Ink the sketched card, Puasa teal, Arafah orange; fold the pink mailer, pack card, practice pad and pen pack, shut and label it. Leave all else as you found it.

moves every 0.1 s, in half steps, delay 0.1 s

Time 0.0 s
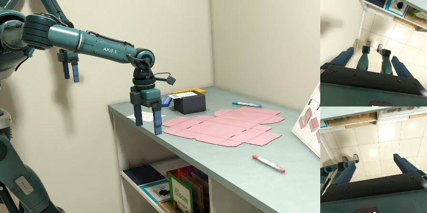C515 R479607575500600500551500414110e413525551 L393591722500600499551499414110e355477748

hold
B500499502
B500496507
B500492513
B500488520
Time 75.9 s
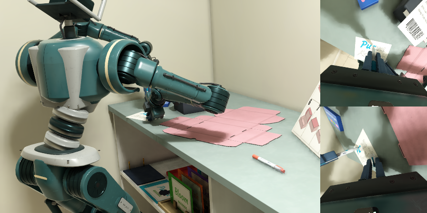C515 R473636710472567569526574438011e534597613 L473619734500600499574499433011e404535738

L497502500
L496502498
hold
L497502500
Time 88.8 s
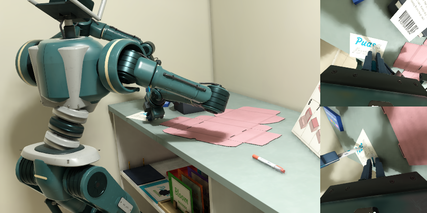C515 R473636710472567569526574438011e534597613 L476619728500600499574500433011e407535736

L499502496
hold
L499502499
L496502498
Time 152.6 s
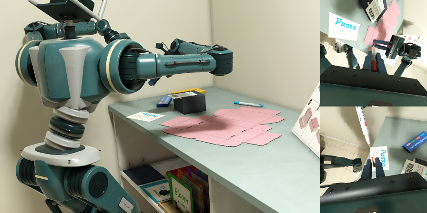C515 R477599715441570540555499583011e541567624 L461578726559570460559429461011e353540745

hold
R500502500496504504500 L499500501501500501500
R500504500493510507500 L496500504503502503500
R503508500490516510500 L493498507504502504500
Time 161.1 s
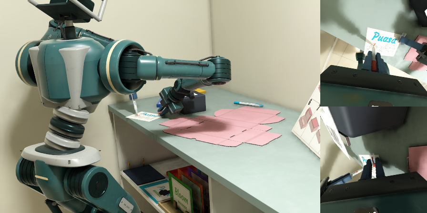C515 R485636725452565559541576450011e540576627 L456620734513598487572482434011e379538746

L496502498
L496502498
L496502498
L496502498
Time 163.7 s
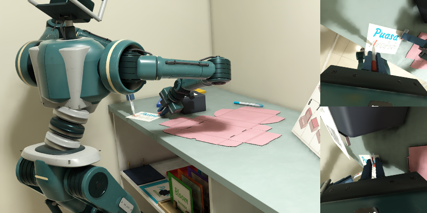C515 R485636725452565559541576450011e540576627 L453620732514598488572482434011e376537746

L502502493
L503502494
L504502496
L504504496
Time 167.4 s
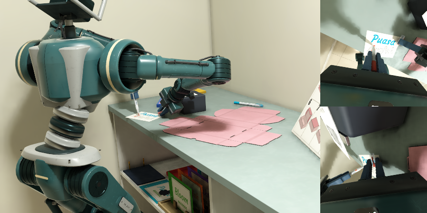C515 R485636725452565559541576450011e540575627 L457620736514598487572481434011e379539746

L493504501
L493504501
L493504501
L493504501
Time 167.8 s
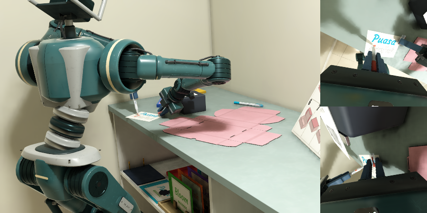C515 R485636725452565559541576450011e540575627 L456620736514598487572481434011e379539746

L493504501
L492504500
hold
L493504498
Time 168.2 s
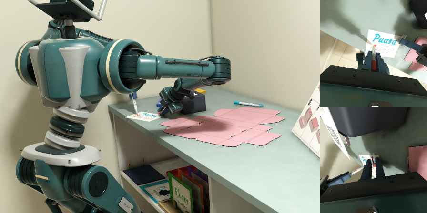C515 R485636725452565559541576450011e540575627 L455620736514598487572481434011e378539747

hold
L494504500
L493504501
L492504500
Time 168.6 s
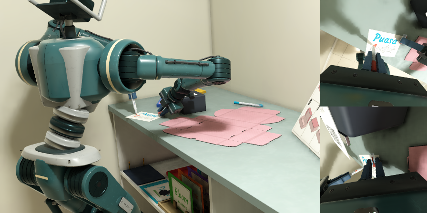C515 R485636725452565559541576450011e540575627 L455620736514598487572481434011e377539747

L493504498
L493504498
hold
L493504498
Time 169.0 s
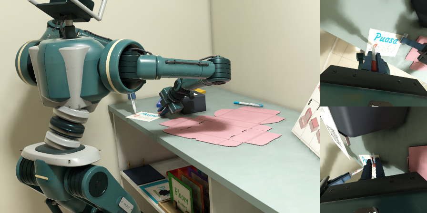C515 R485636725452565559541576450011e540575627 L454620736514598487572481434011e376538747

L493502498
L493502498
L494502500
L494502500
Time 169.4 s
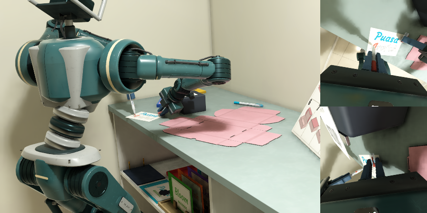C515 R485636725452565559541576450011e540575627 L453620736514598487572481434011e376538747

L494502500
L496502498
L496504498
L494504497
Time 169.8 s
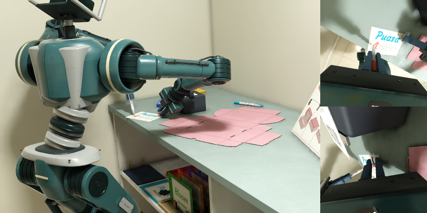C515 R485636725452565559541576450011e540575627 L452620736513598487572481434011e375538747

hold
L494504497
hold
L494504497
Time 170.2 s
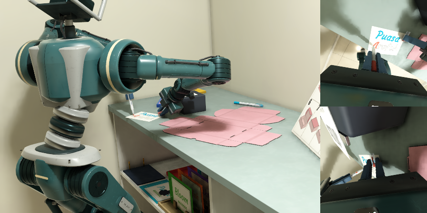C515 R485636725452565559541576450011e540575627 L451620735514598487572481434011e374538747

L494504497
L494504497
L494504497
L494504497
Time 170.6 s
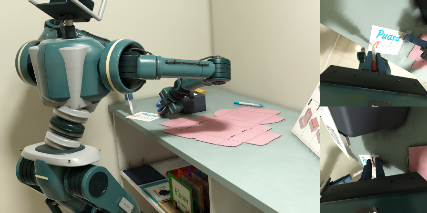C515 R485636725452565559541576450011e540575627 L451620735514598487572481434011e374538747

L493504498
hold
L494504500
L494504500
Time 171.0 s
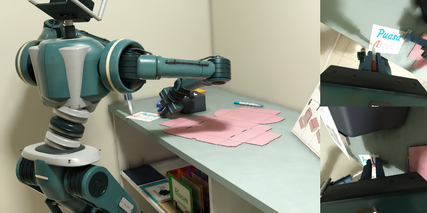C515 R485636725452565559541576450011e540575627 L450620735514598487572481434011e373538747

L493502501
hold
hold
hold
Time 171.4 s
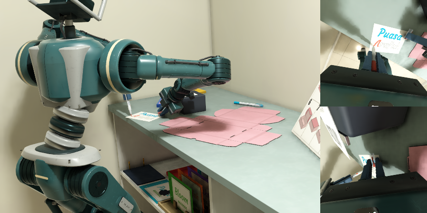C515 R485636725452565559541576450011e540575627 L449620735513598487572481434011e372538747

L500498500
L500496500
L507494502
L513494505
L514498506
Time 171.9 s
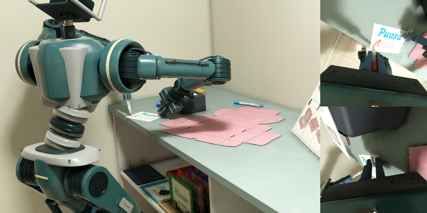C515 R485636725452565559541576450011e540575627 L450619735513598487572482434011e373538747

L514502506e514496498
hold
L504502502
hold
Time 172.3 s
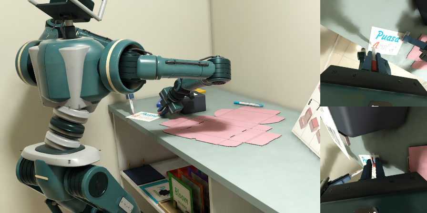C515 R485636725452565559541576450011e540575627 L452620736513598487572482433011e375537746

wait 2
L501502499
L503504500
L503504500
L501504499
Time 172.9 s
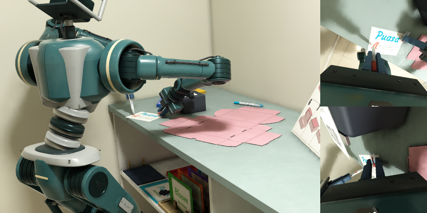C515 R485636725452565559541576450011e540575627 L452620736513598487572482434011e376538746

L500504500
hold
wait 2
L503504497
hold
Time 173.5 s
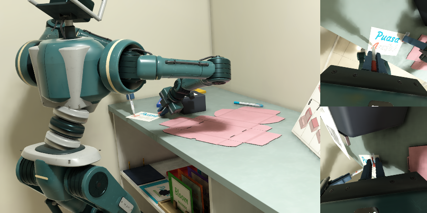C515 R485636725452565559541576450011e540575627 L453620736513598487572482434011e376538746

L506504497
L506504497
L506504497
L506504497
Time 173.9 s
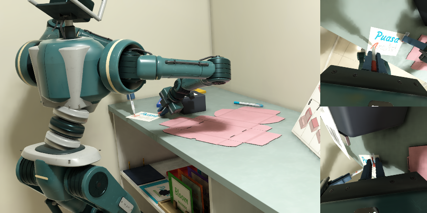C515 R485636725452565559541576450011e540575627 L453620735512598487573482434011e377538746

L506504497
L504504496
L504504496
L504504496
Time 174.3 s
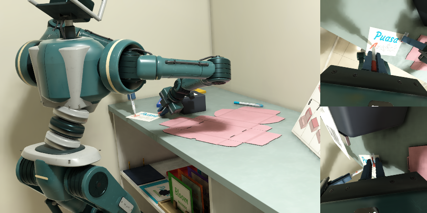C515 R485636725452565559541576450011e540575627 L454620735513598487573482434011e378538746

L504504496
L504504496
L504504496
L504504496
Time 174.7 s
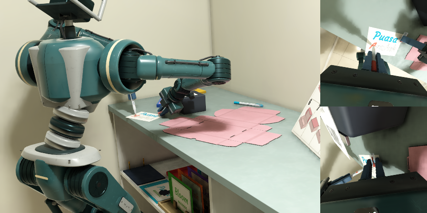C515 R485636725452565559541576450011e540575627 L455620734513598488573482434011e379538746

L504504496
hold
L503504497
L504504496
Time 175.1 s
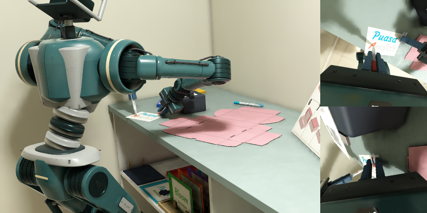C515 R485636725452565559541576450011e540575627 L455620734513598487573482434011e379538746

hold
L504504496
L506504494
hold
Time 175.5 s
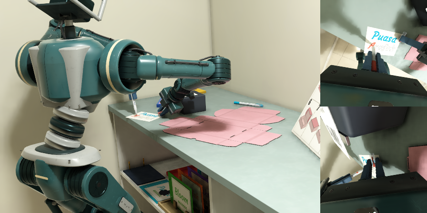C515 R485636725452565559541576450011e540575627 L456620733513598488573482434011e380538746

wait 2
L500500497
L502498496
L504496499
L507496499
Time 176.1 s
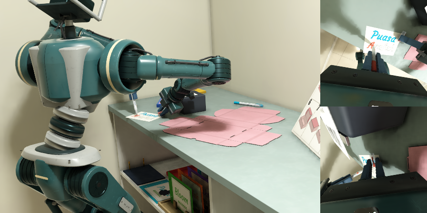C515 R485636725452565559541576450011e540575627 L456620733513598487572482434011e380538746

L509498497
L509500497
L506500500
L503502500
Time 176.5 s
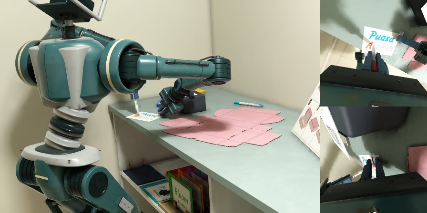C515 R485636725452565559541576450011e540575627 L458620732513598487572482434011e381538746

hold
hold
hold
L501502501
hold
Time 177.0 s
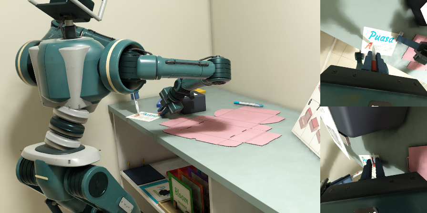C515 R485636725452565559541576450011e540575627 L458620732513598487572482434011e382538746

L500504503
L500504503
L501504501
L500504500
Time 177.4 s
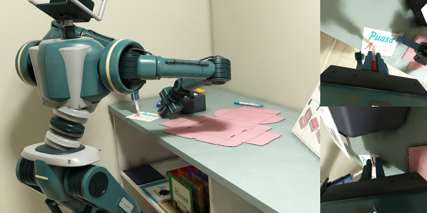C515 R485636725452565559541576450011e540575627 L458620733513598487572482434011e382538746

hold
L499504499
L499504496
hold
L497504494
